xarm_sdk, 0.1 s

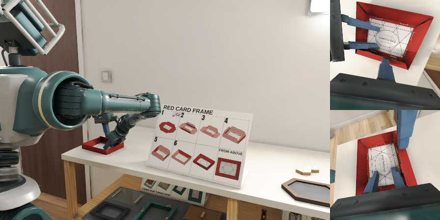R 492 32 817, -1 66 -75, 100 2 0, 36. L 545 87 855, 1 -21 -98, 1 98 -20, 0. Base. Camera -461 -854 1287, 85 48 -21, 50 -87 1
right.set_servo_cartesian([492.1, 32.4, 817.1, 179.7, -41.4, 91.2])
right.set_gripper_position(275)
left.set_servo_cartesian([545.4, 87.3, 855.2, -168.2, 0.8, 179.4])
left.set_gripper_position(0)
base.move(0.0, 0.0, 0.0)

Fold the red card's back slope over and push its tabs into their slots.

right.set_servo_cartesian([490.1, 31.5, 802.5, 179.9, -40.2, 91.2])
right.set_gripper_position(274)
left.set_servo_cartesian([532.9, 86.9, 841.4, -168.2, 0.0, 179.3])
base.move(0.0, -0.1, 0.0)
